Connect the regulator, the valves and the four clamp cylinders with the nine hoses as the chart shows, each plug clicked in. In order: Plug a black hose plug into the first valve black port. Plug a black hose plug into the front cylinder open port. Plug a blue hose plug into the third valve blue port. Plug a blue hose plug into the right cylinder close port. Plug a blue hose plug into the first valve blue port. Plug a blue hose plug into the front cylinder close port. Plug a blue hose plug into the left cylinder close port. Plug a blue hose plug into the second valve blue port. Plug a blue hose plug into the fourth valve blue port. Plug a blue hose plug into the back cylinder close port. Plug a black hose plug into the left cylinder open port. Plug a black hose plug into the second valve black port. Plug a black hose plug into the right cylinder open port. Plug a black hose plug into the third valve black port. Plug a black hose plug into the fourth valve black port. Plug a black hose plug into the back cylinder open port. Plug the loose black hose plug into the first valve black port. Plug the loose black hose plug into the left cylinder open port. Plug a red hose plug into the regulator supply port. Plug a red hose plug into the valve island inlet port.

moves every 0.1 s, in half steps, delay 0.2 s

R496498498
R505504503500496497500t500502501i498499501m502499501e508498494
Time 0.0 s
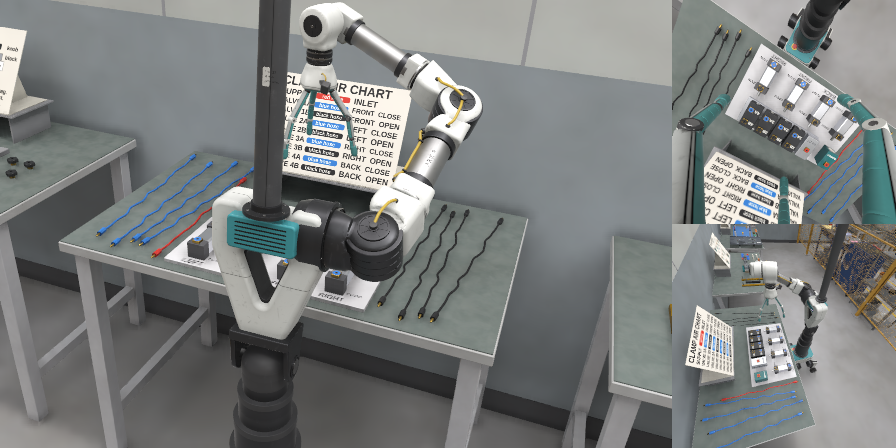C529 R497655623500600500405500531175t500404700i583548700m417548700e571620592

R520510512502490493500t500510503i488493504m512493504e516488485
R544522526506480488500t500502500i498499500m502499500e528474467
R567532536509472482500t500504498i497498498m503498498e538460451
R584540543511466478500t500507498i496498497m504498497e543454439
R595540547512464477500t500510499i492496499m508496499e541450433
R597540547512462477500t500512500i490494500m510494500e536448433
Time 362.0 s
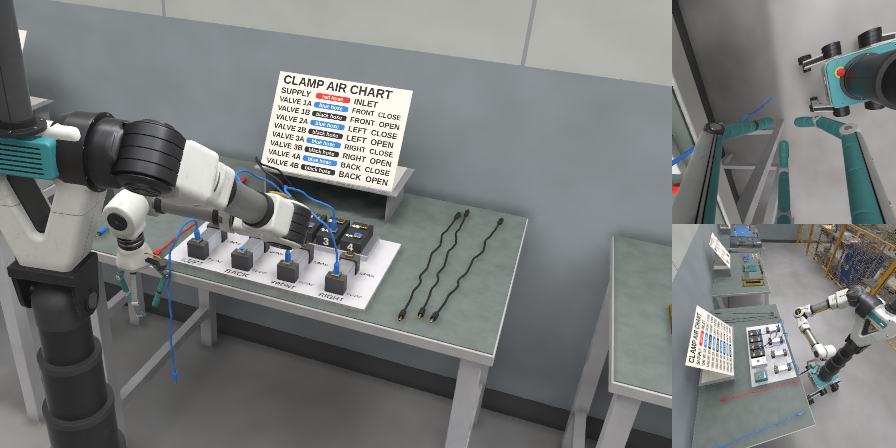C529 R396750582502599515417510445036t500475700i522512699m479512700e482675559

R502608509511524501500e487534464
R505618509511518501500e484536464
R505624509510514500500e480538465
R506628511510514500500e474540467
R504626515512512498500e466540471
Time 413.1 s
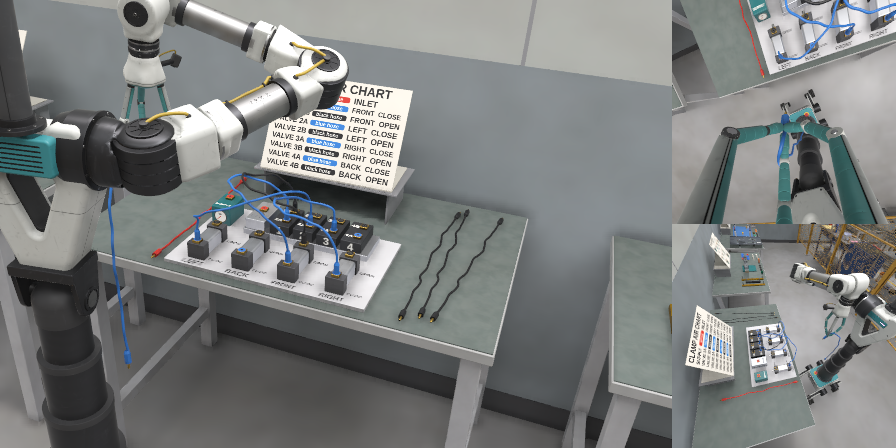C529 R407640579490599511539514409003t500493701i506503699m492506701e500597568

R613550468498458491500
R617550470498458494500
R620552467498460494500
R620554467498460494500
R619552466498460494500
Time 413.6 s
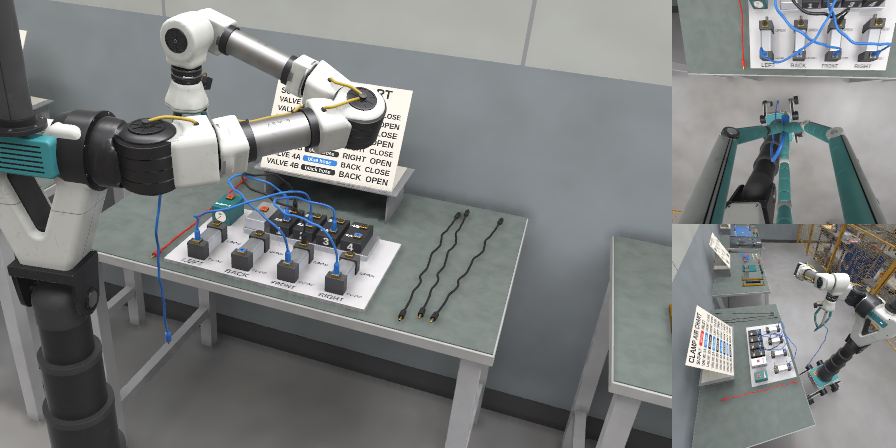C529 R430651572493599508566510426003t500493701i506503699m492506701e517609543

R617550467498460494500
R613550468498460494500
R613550471498462494500
R613552468498462494500
R614552467498460494500e477480351
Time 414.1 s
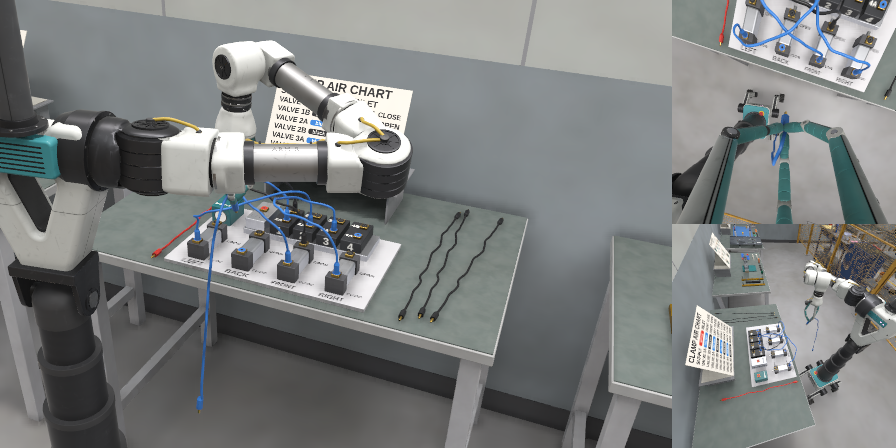C529 R458663565495600504586507449003t500493701i506503699m492506701e526614506

R617552467498460494500
R619548468498460494500
R617548470498462494500
R614546472498462494500
R612546486499464496500
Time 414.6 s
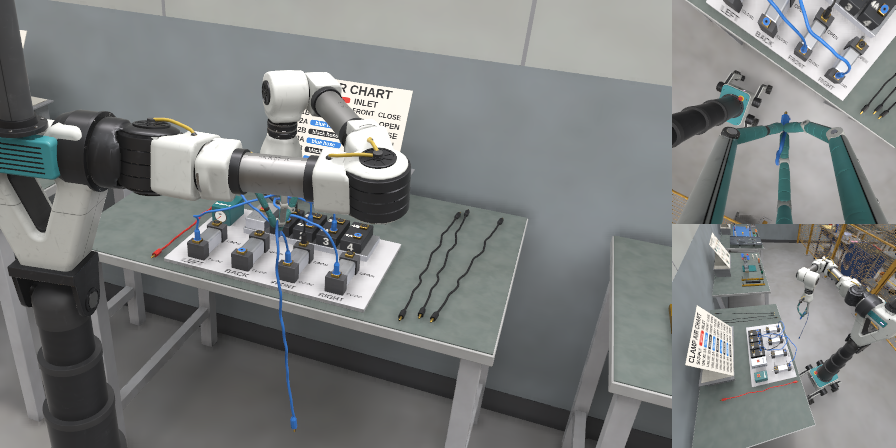C529 R480674559497600501596503472003t500493701i506503699m492506701e522610478

R612548505499466496500
R614550526500470497500
R614550542500472497500e511512527
R610550547502474499500e515518537
R606550551500476497500
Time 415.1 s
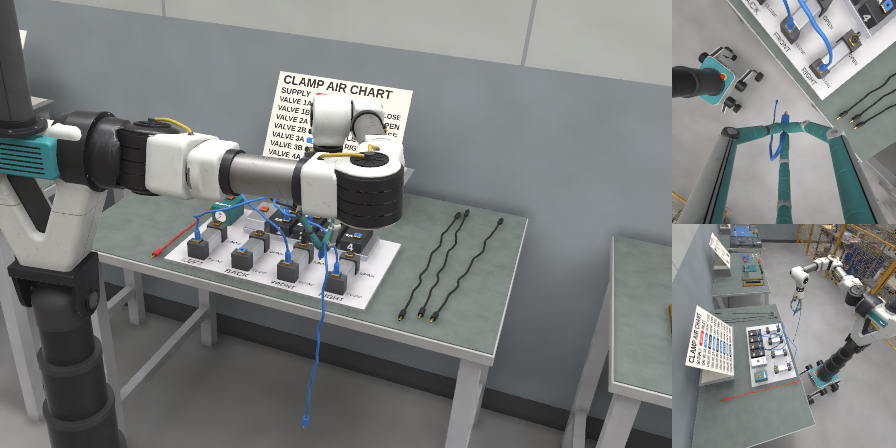C529 R504684556499600500600501497003t500493701i506503699m492505701e518607470

R593546561499478498500
R579540578496482498500
R559530599492486499500
R545520616489490499500
R531512627487492500500
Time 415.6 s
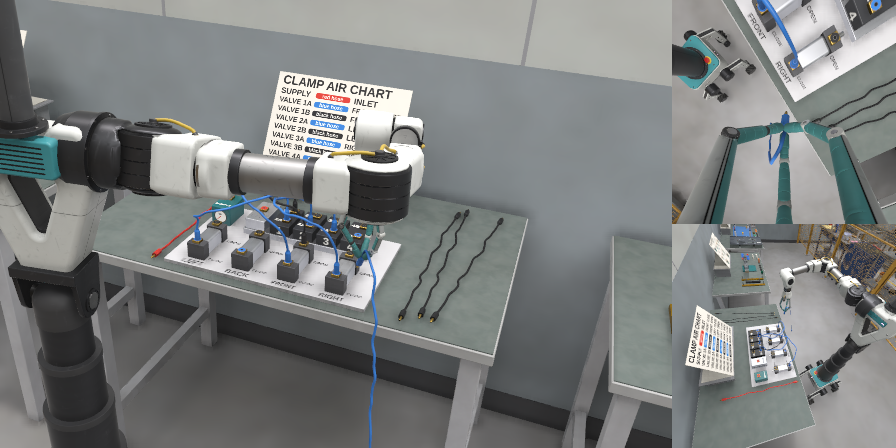C529 R528695568499600498599501516003t500493701i506503699m492505701e523611481

R523506630487494500500
R520506630484494500500
R516506628486494499500e479526668
R508510622486494499500
R499512614489496499500
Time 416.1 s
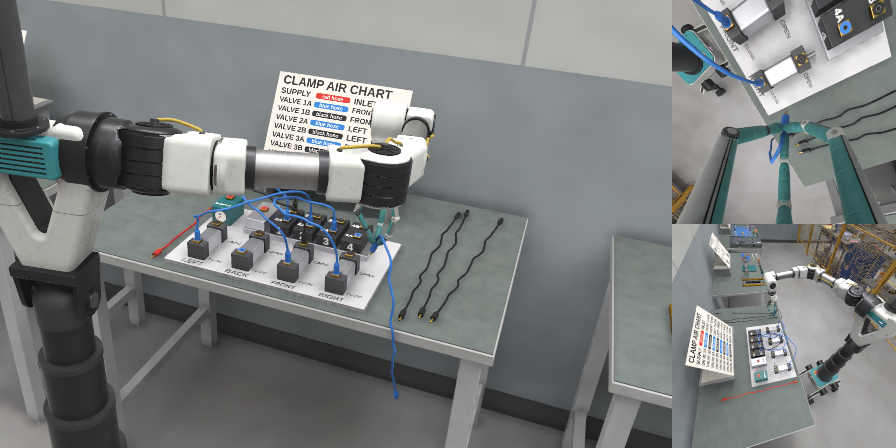C529 R536699593498599489597505522003t500493701i506503699m492505701e525620512

R487510605490498498500
R478510597493498498500
R472506592493498498500
R471502588494498499500
R469502582494498499500
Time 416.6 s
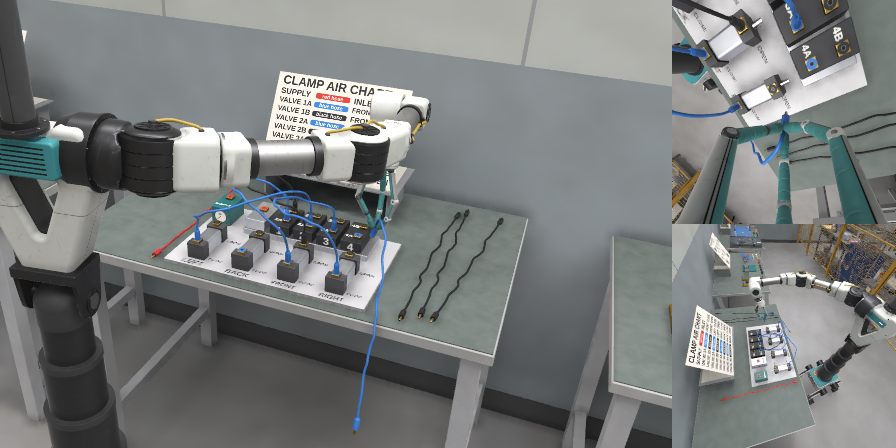C529 R537702617497598480597507524003t500493701i506503699m492505701e517624544

R468502578496498498500
R468506565
R471510550
R475512533499500498500
R482510519
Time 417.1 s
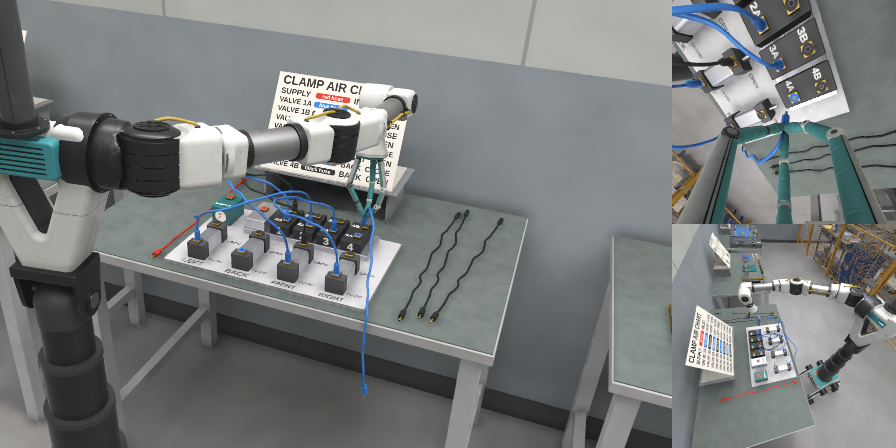C529 R531703634498597476597509525003t500493701i506503699m492505701e503624566

R488506510
hold
R495498497502500499500
hold
hold
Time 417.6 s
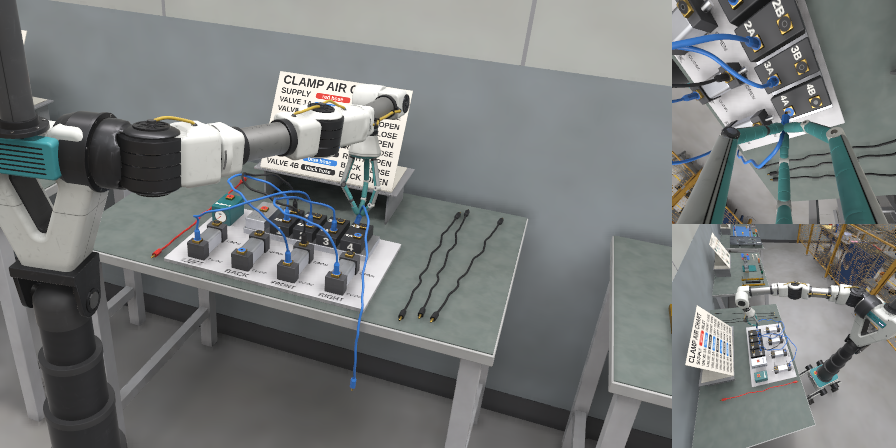C529 R528706639498597475597508525003t500493701i506503699m492505701e497625573

hold
hold
hold
hold
R495494494
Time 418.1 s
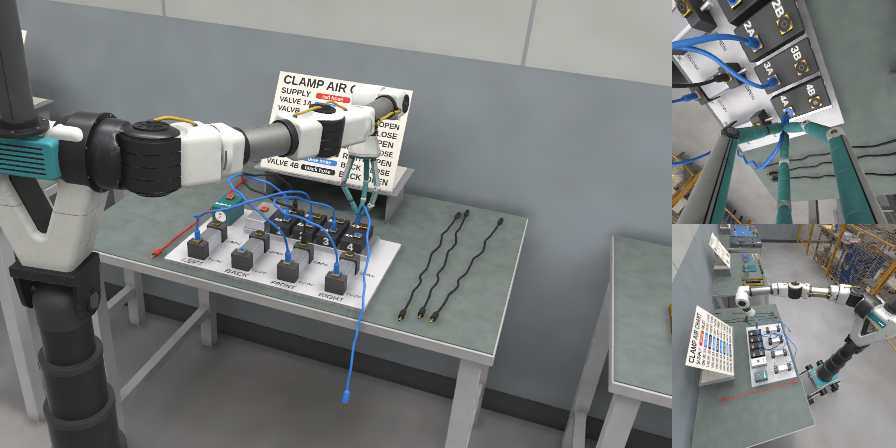C529 R528706639498597476597508525003t500493701i506503699m492505701e498625572

R494494492
hold
hold
hold
hold
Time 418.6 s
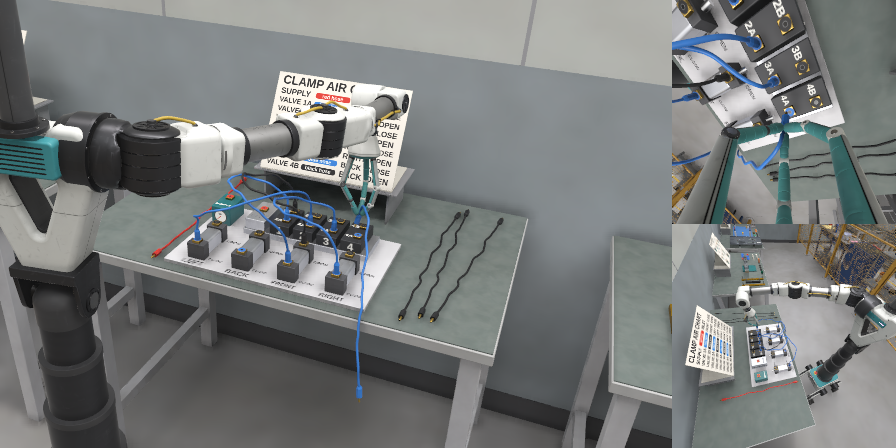C529 R528706639498597476597508525003t500493701i506503699m492505701e498625571

hold
hold
hold
hold
hold
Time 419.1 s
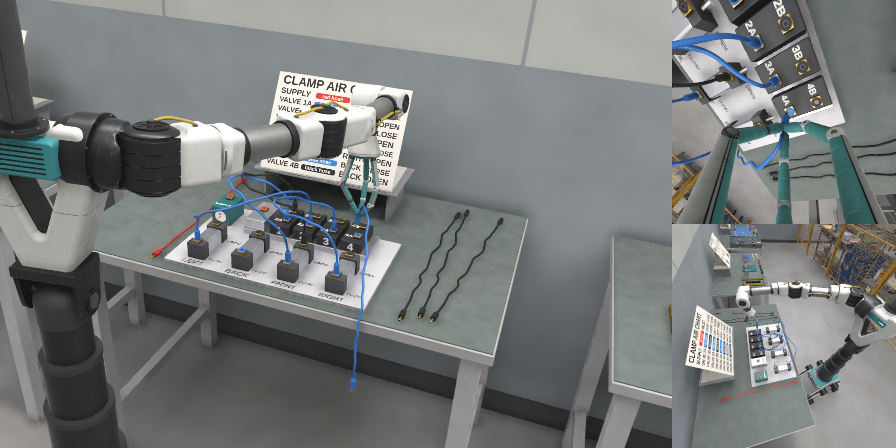C529 R528706639498597476597508525003t500493701i506503699m492505701e498625571

hold
hold
hold
hold
hold
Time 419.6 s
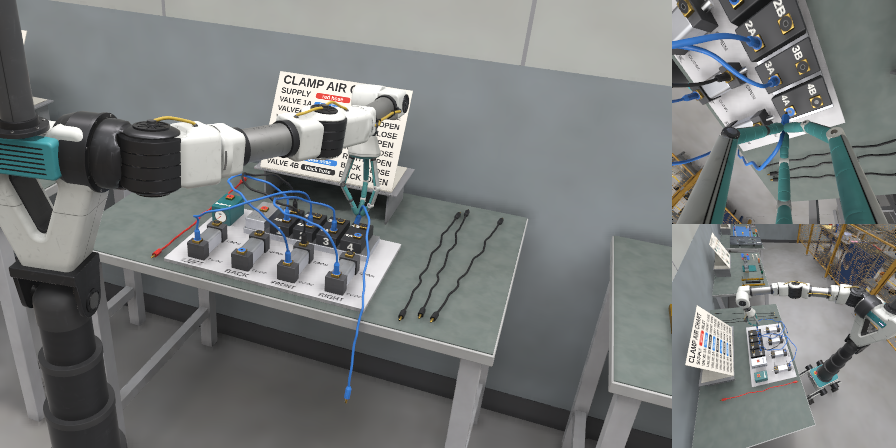C529 R528706639498597476597508525003t500493701i506503699m492505701e498625571

hold
hold
hold
hold
hold
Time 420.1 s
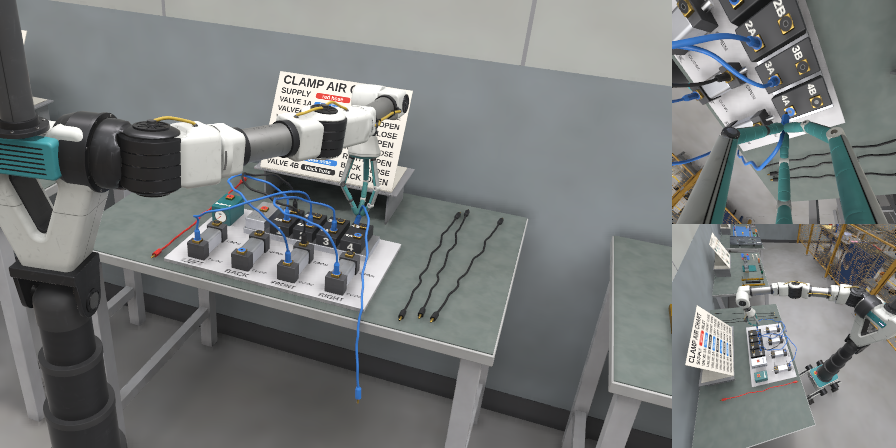C529 R528706639498597476597508525003t500493701i506503699m492505701e498625571

hold
hold
hold
hold
hold
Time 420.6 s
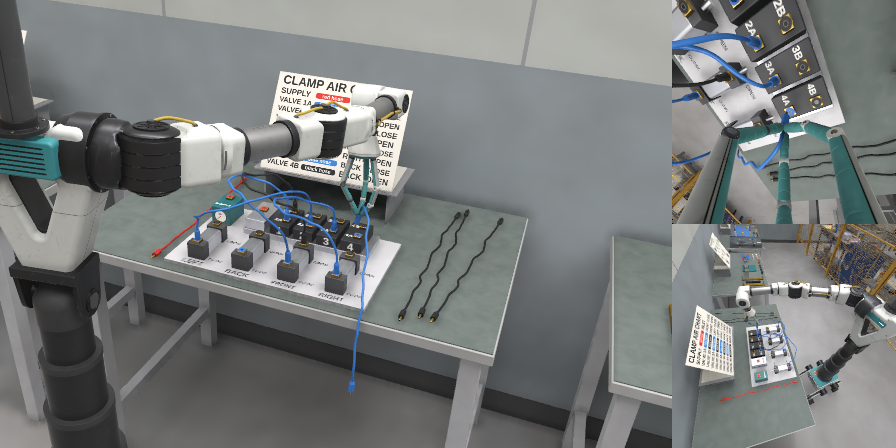C529 R528706639498597476597508525003t500493701i506503699m492505701e498625571

hold
hold
hold
hold
hold
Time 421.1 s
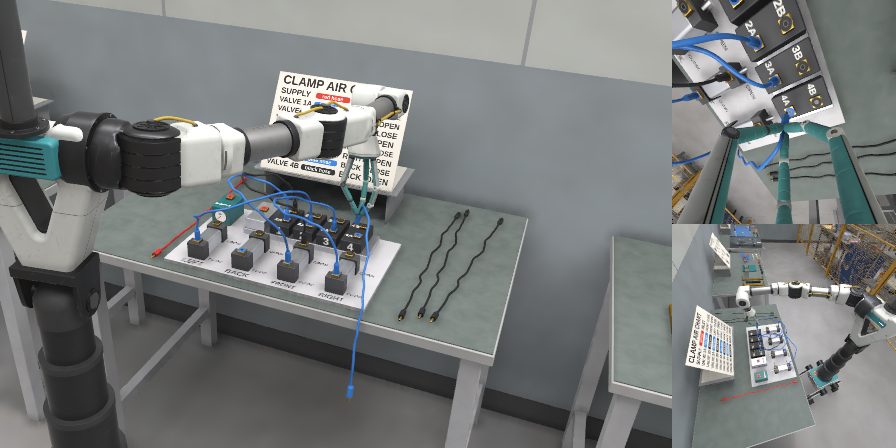C529 R528706639498597476597508525003t500493701i506503699m492505701e498625571

hold
hold
hold
hold
hold
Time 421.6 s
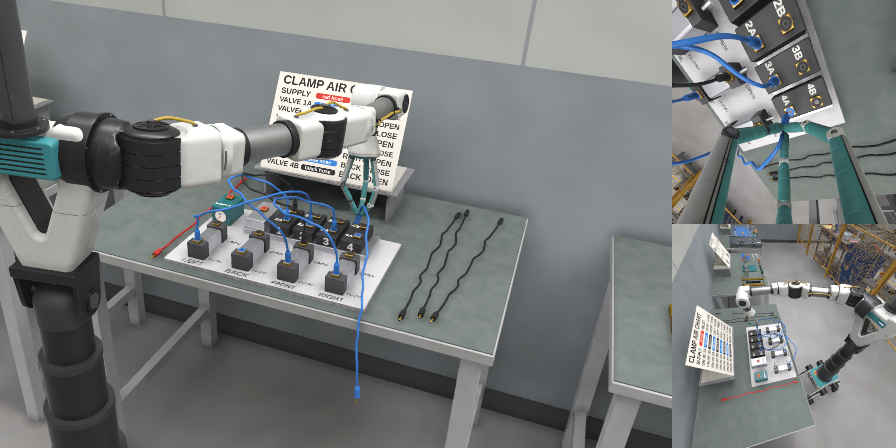C529 R528706639498597476597508525003t500493701i506503699m492505701e498625571

hold
hold
hold
hold
hold
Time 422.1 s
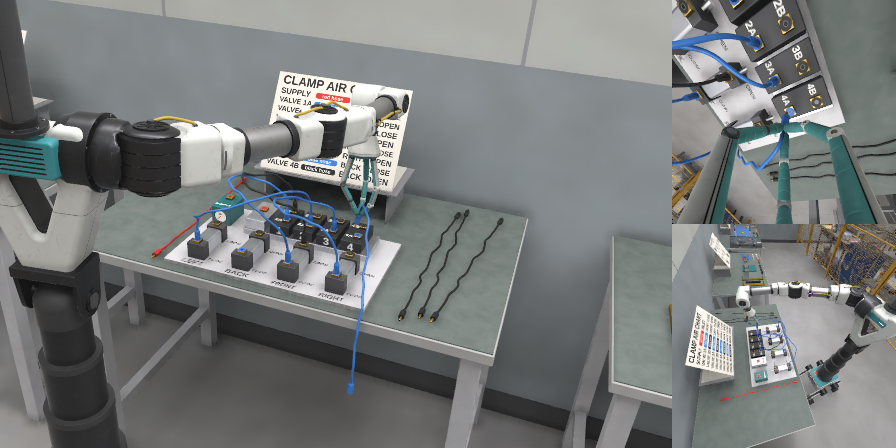C529 R528706639498597476597508525003t500493701i506503699m492505701e498625571

hold
hold
hold
R496500498497500493500
R496504498494500487500
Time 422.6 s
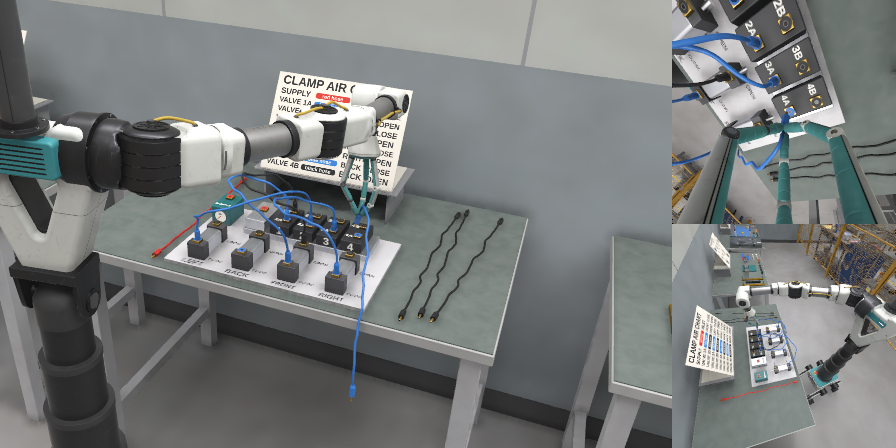C529 R528706639498597476597508525003t500493701i506503699m492505701e498625571

R494506499491500482500
R494506499491500479500
R492506499491500482500
R492508496493500485500
R493510495495500491500
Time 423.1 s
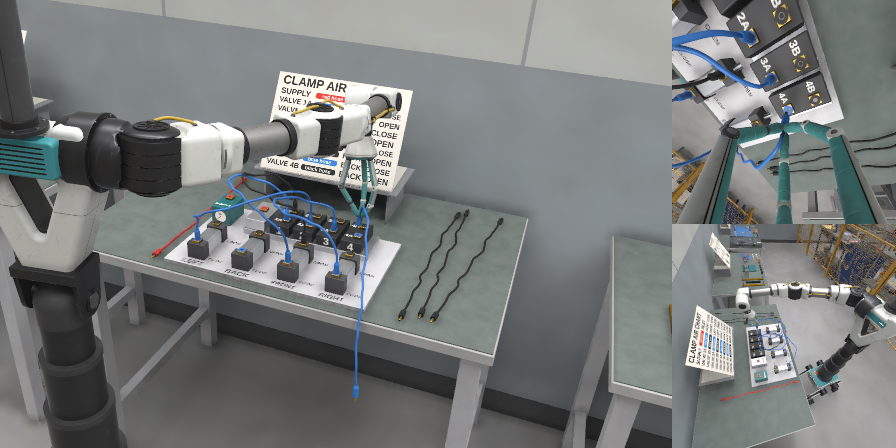C529 R528707639506596472597501524003t500493701i506503699m492505701e496625574

R495512494
hold
hold
hold
hold
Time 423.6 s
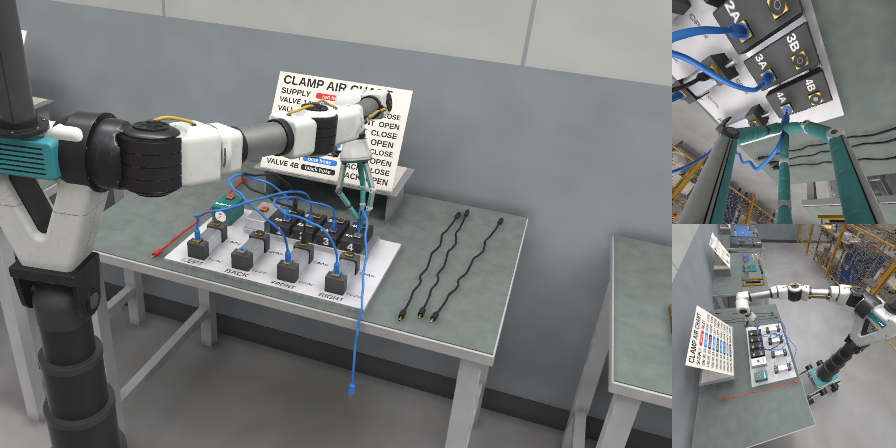C529 R528710638512594469597495524003t500493701i506503699m492505701e494626575

hold
hold
hold
hold
hold
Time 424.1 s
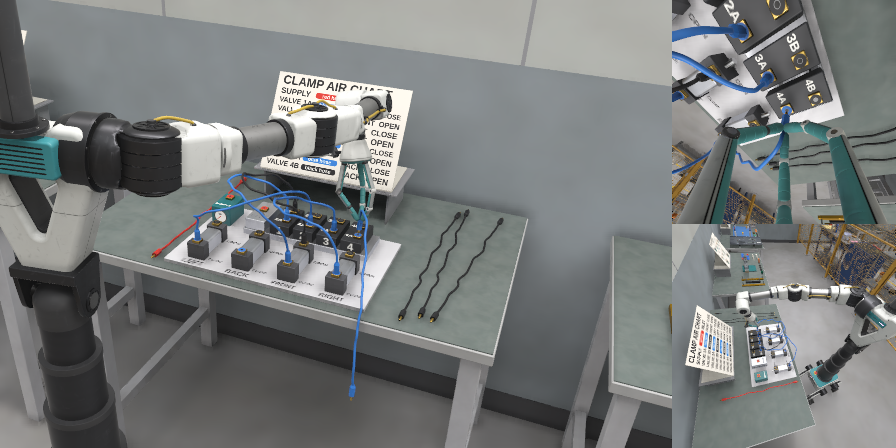C529 R528710638512594469597495524003t500493701i506503699m492505701e494626575

hold
R493498498
R494500499
R492502499
R493504498
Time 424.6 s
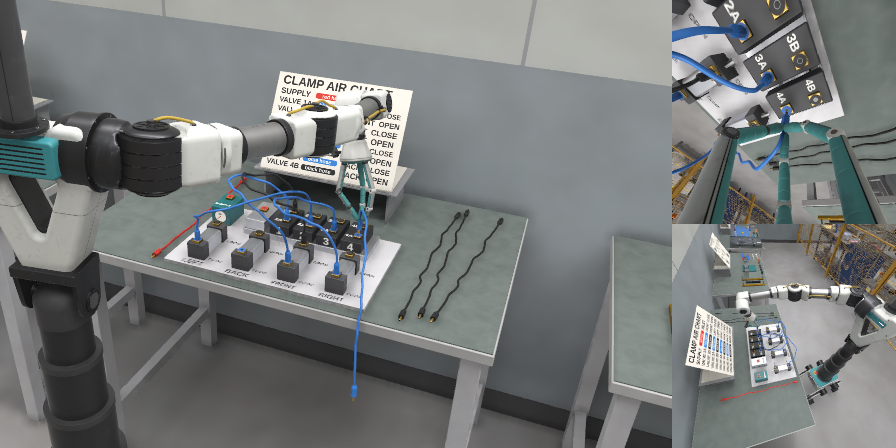C529 R528710638512594469597495524003t500493701i506503699m492505701e494626575

R495502497
R496502495
R497502497
R496504498
R495504497
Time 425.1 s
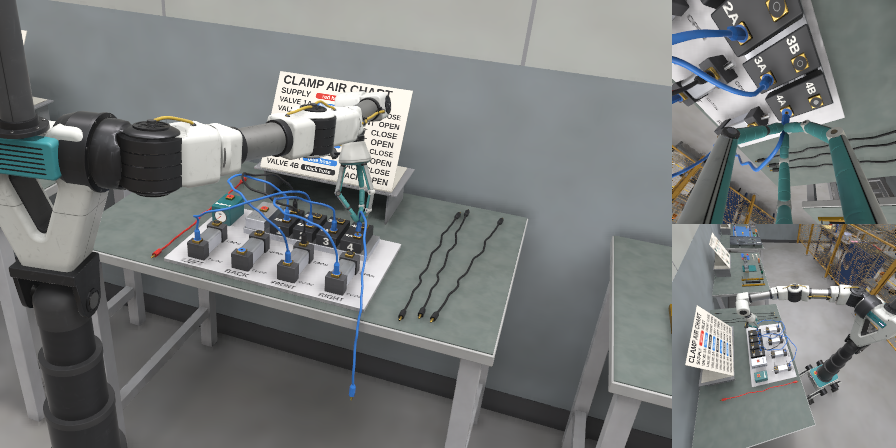C529 R528711639512594469597495524003t500493701i506503699m492505701e493627576

R495504497
R496504495
R498504494
R498504494
hold
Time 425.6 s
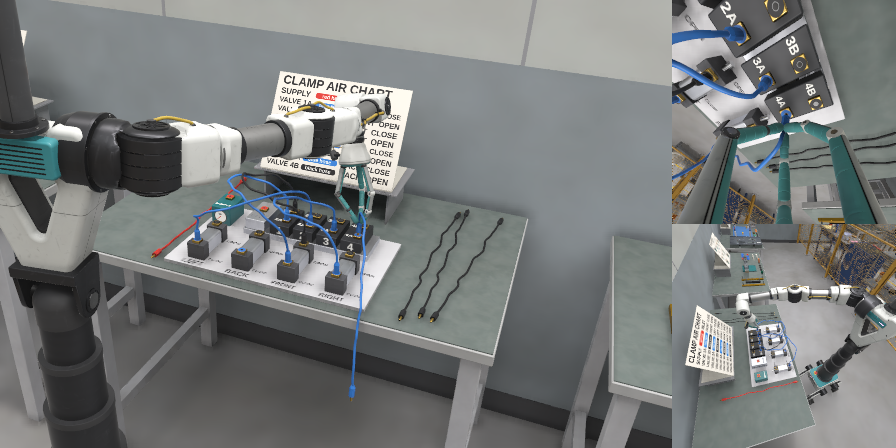C529 R528712639512594469597495524003t500493701i506503699m492505701e493628577

hold
hold
hold
hold
hold
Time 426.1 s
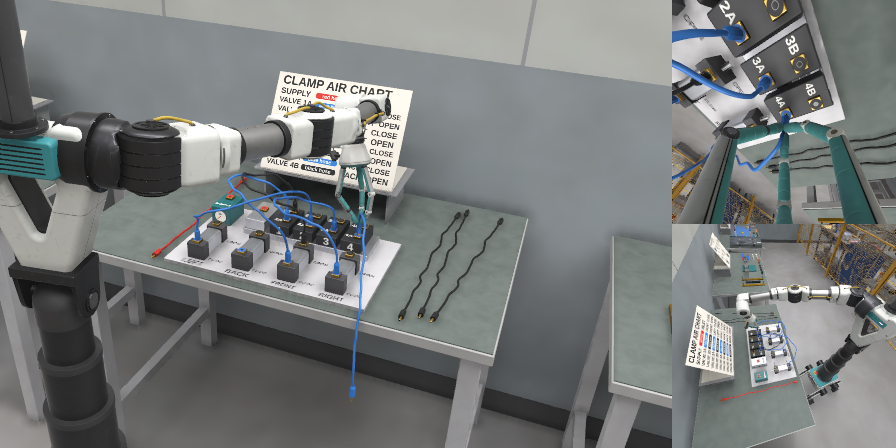C529 R528713639512594469597495524003t500493701i506503699m492505701e493628577

hold
hold
R497500493508500504500
R498500491518500506500
R500500487526500510500
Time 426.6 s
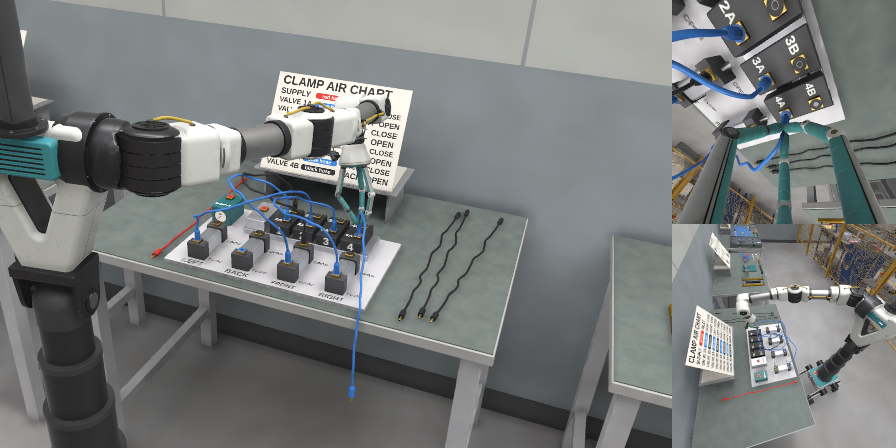C529 R528713639512594469597495524003t500493701i506503699m492505701e493628577

R501498486529500510500
R500496487528500513500
R500496490528500513500
R498496491528500513500
R498496491527500511500
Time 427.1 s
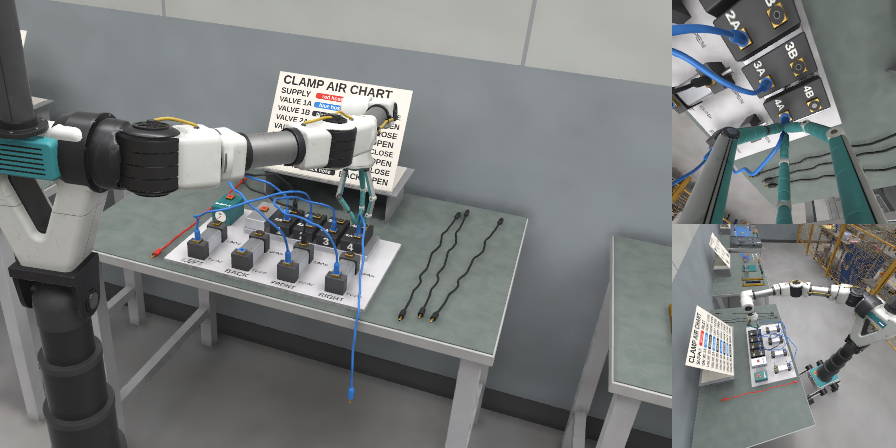C529 R528713639507598484597497524002t500493701i506503699m492505701e505628563

R497496493519500508500
hold
hold
hold
hold
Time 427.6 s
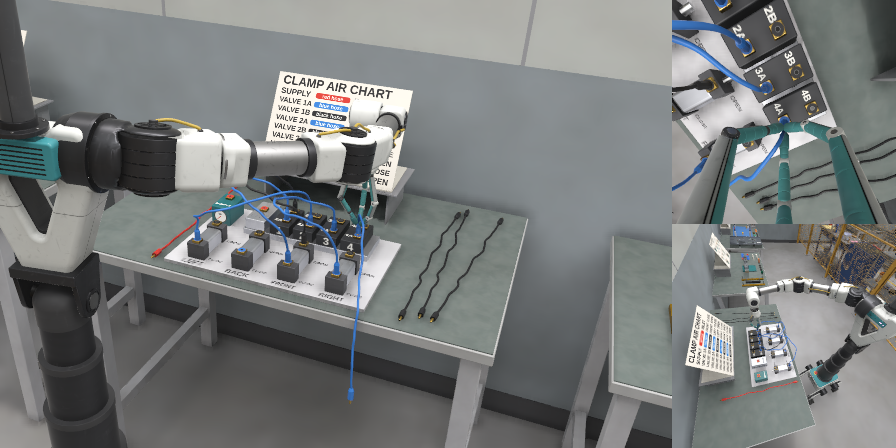C529 R527713638501600499597500524003t500493701i506502699m492505701e513629551

hold
hold
hold
hold
hold
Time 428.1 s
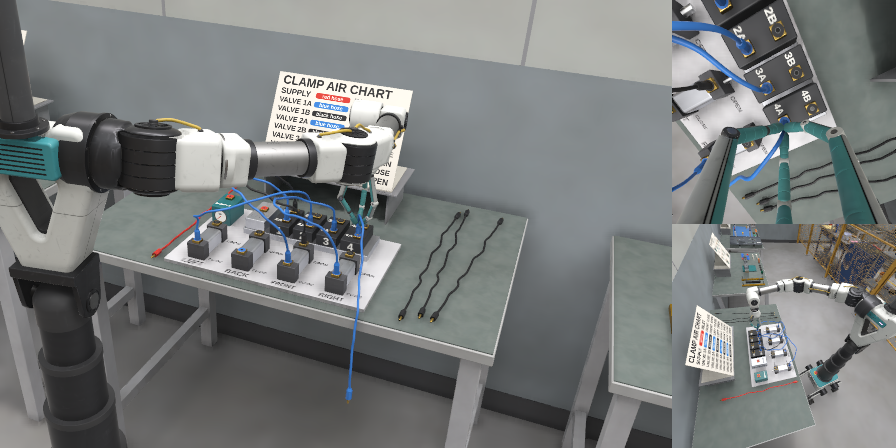C529 R527713638500600500597500524003t500493701i506502699m492505701e513629550

hold
hold
hold
hold
hold
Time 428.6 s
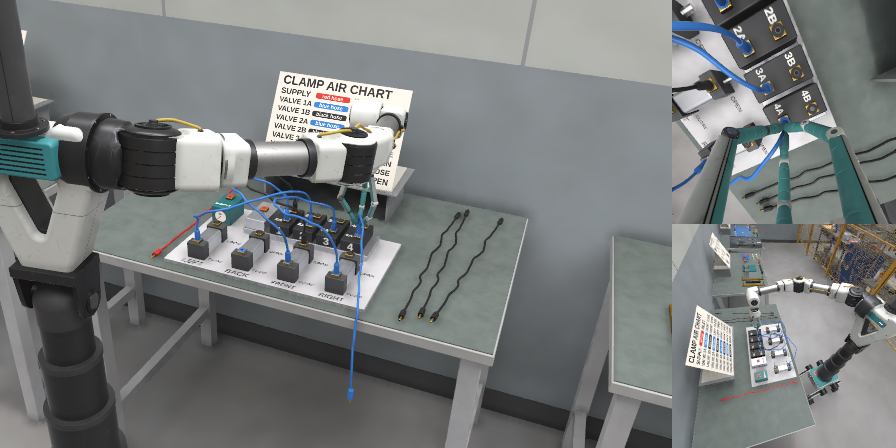C529 R527713638500600500597500524003t500493701i506502699m492505701e513629550

hold
hold
hold
hold
hold
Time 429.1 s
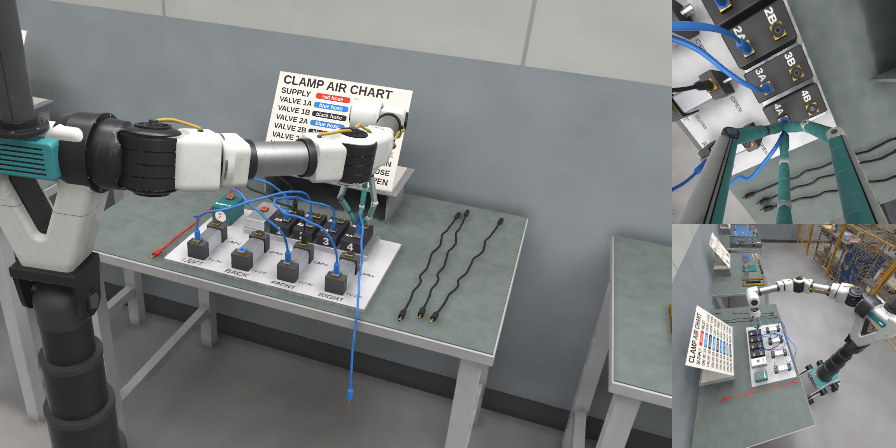C529 R527713638500600500597500524003t500493701i506502699m492505701e513629550

hold
hold
hold
hold
R498498501
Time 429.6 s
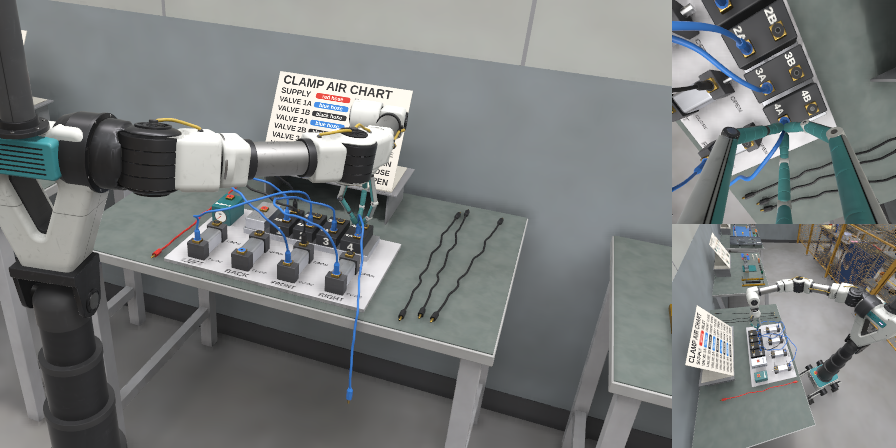C529 R527713638500600500597500524003t500493701i506502699m492505701e513629550

hold
R497502503
R497506503
R497510500
R499512498
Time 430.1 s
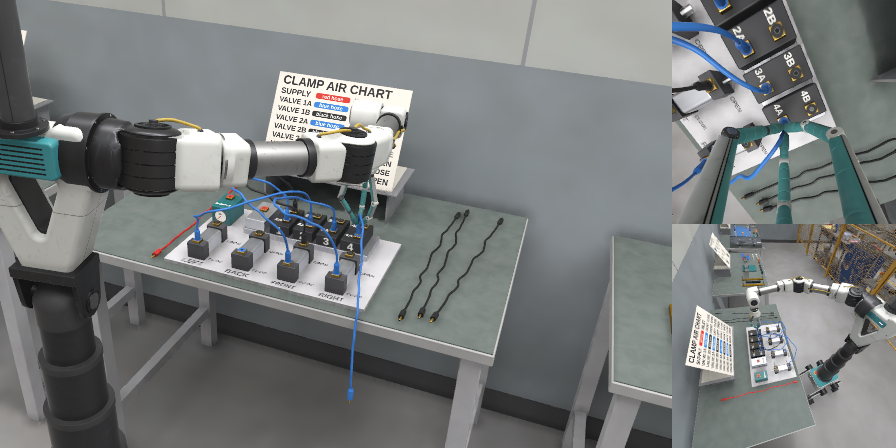C529 R527713639500600500597500524003t500493701i506502699m492505701e513629551

hold
R499510498
hold
hold
hold
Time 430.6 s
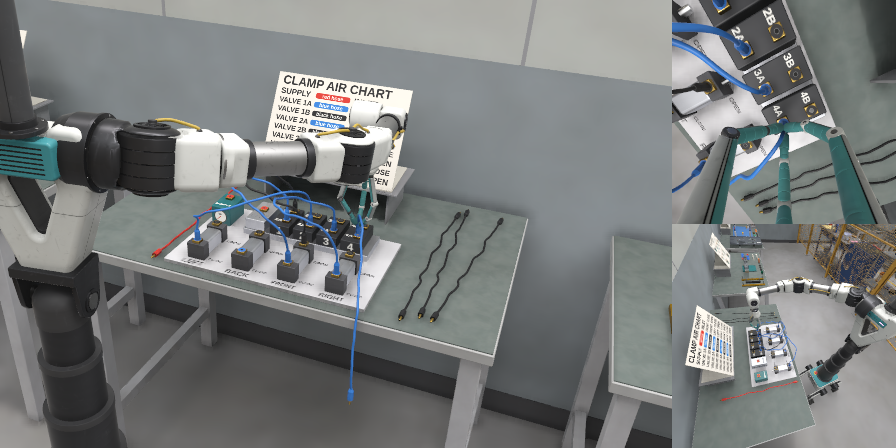C529 R527714639500600500597500524003t500493700i506502699m492505701e512630551

hold
hold
hold
hold
R499510496
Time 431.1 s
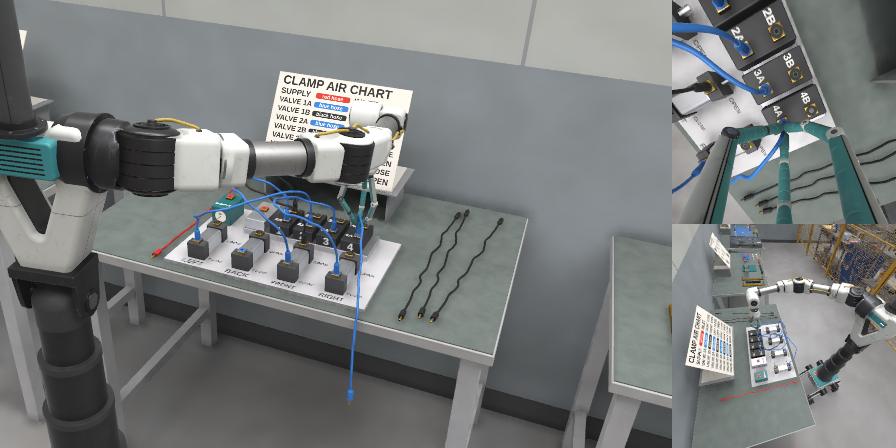C529 R527714639500600500597500524003t500493700i506502699m492505701e512630552

R499514496
R501516494
R501520494
R499520496500500500500
R499518496
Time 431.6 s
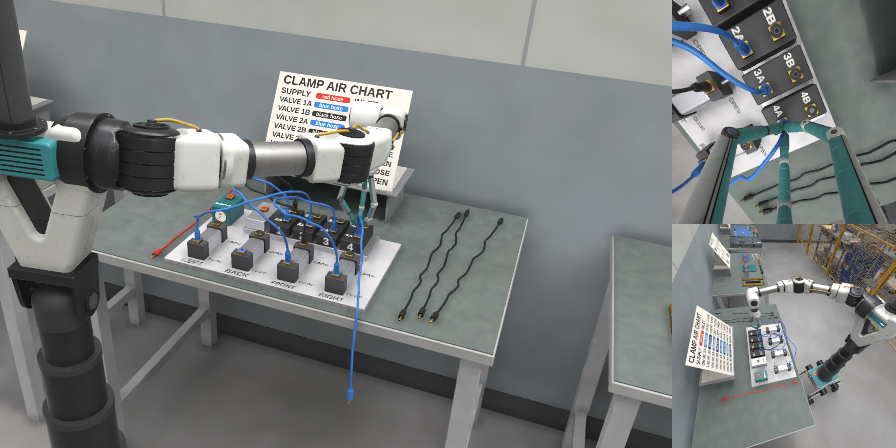C529 R527714639500600500597500524003t500493700i506502699m492506701e512630551

R499516496
R499516496
hold
hold
hold
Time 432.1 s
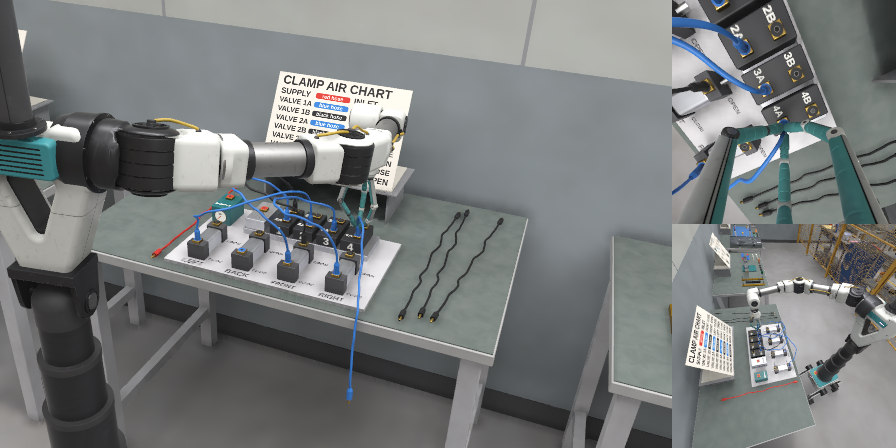C529 R527715639500600500597500524003t500493700i506502699m492506701e512630551

hold
R500510497
R499506496
R500500497
R500496497
R500492497
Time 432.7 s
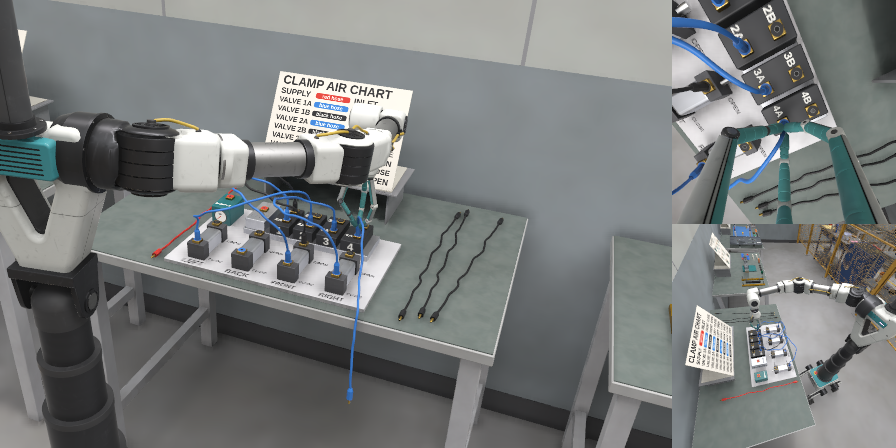C529 R527715639500600500597500524003t500493700i506503699m492506701e512630551

R499488498
R499488498
hold
hold
hold
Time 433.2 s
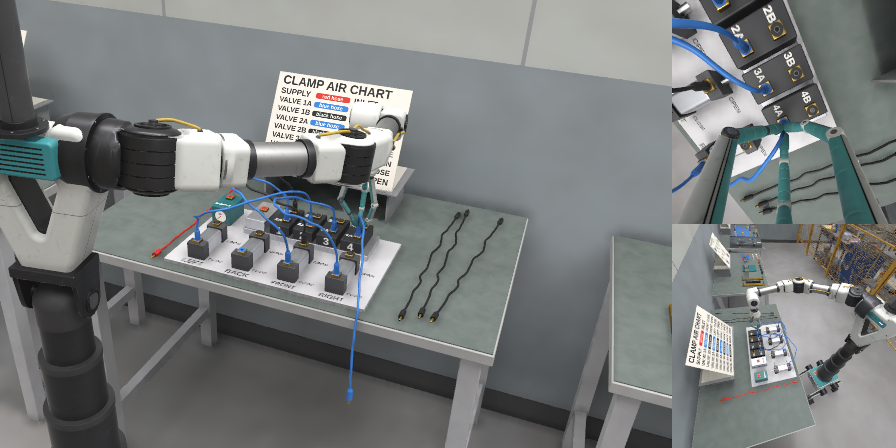C529 R527714639500600500597500524003t500493700i506502699m492505701e513630551

R496494498t500508496i493497497m511493495
R496496498t500505498i496499499m507495497
R497494497t500496499i504504500m499501498
R499490498t500488499i511508500m491505498
R499480498t500481499i517512500m485509499
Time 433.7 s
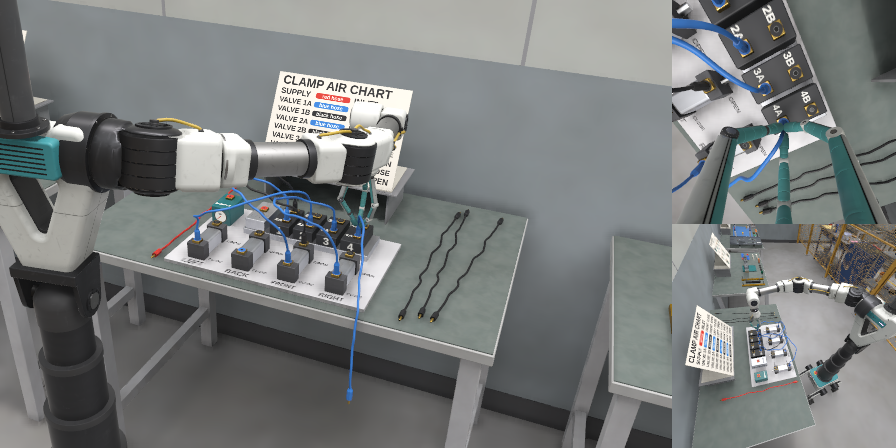C529 R528714639500600500597500524003t500492700i506502699m492505701e513630551

R497472497t500482499i516509500m484509500
R497464497t500491500i509505500m491505500
R496458495i503501500
R498448491500504500500
R502438483500508500500
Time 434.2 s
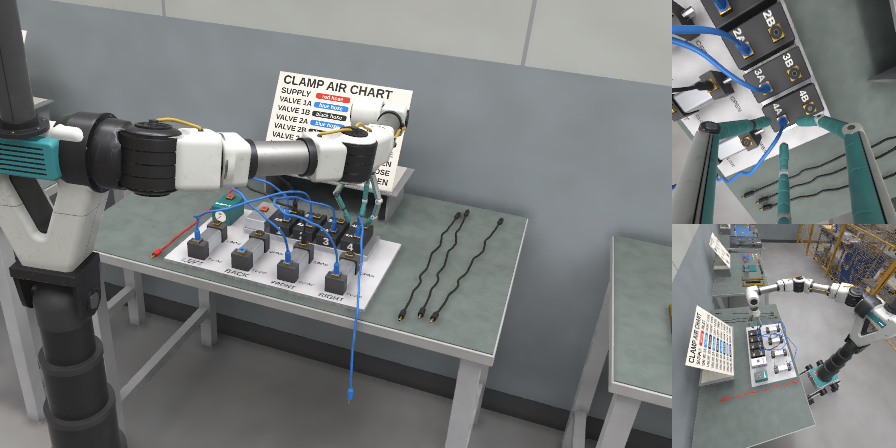C529 R528711639500600500597500524043t500471699i524514699m476514699e513628550

R513436462500516500500
R522440444500522500500
R520460448500520500500
hold
hold
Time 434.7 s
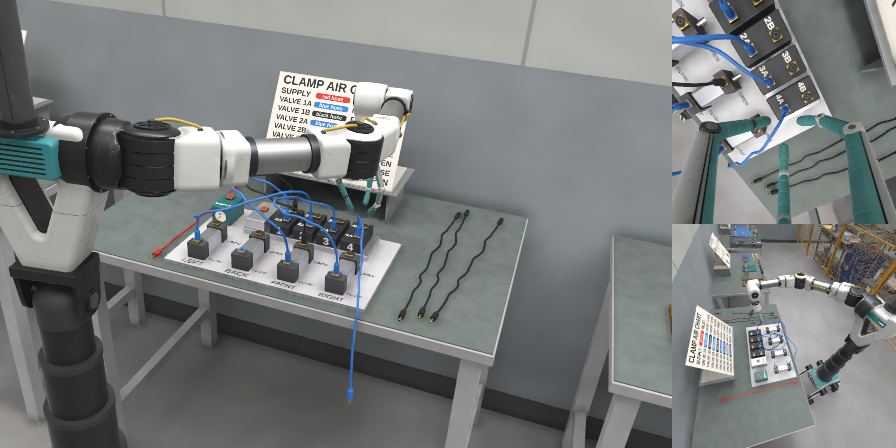C529 R530700634500600500599500517046t500471699i525514699m474515699e516624545

R496496498
hold
hold
hold
R513484462500516500500
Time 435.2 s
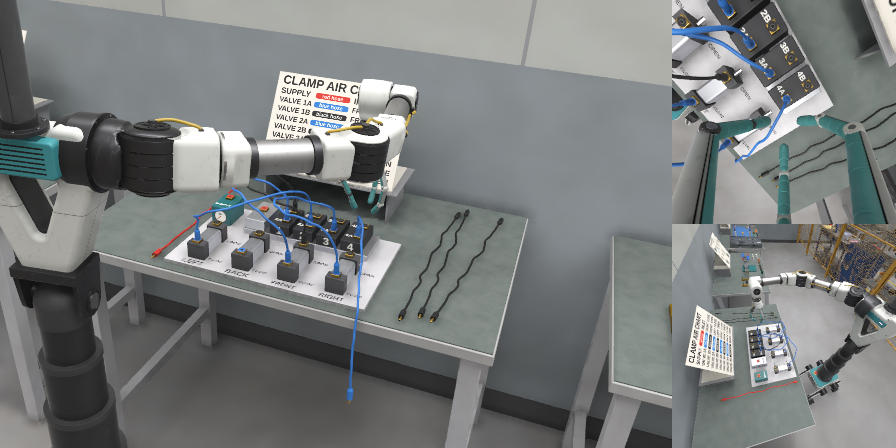C529 R531697631500600500599500512046t500471699i525514699m474515699e518623541

R525470426500532500500t500501500i499500500m501499500
R533458394500544500500t500504499i495498499m505497499
R527458388501548502500t500501500i499500500m501500500
R518470398498548501500
R508484411498548501500m498501501
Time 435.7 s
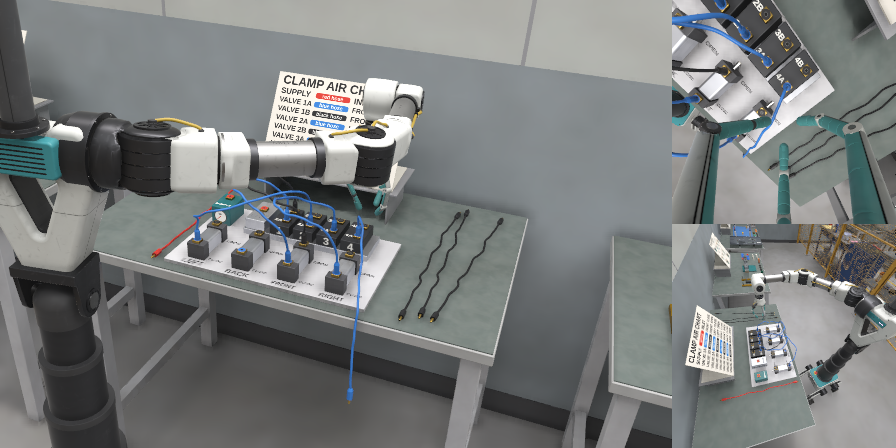C529 R535694622500600500600500498042t500472699i524514699m476514699e521621532

R496494418498548501500
R488500422498548501500
R484502423500548503500
R485504427500548503500
R486506429500550503500
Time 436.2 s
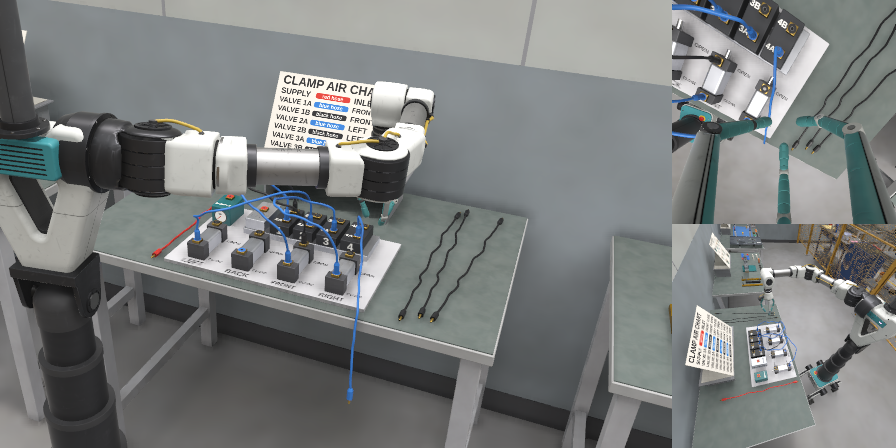C529 R537691603500600500593500464043t500472699i524514699m475514700e525619514

R487508430498550501500m501500500
R488508428497550503500t500504499i495497499m506497498
R489508426497548503500t500501500i500500501m501500500
R489508426500548503500
R491512428500548503500i502501501m498501501
